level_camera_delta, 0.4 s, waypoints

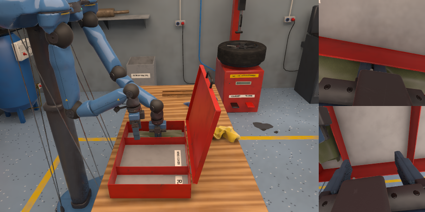R -137 671 1037, 5 100 0, 1 0 -100, 90. L -39 815 1157, 0 100 0, -100 0 3, 8. Base. Camera 834, -2 45 89, 100 4 0

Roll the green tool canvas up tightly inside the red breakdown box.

R494503506504501499500 L499500501500500501497 B500500500
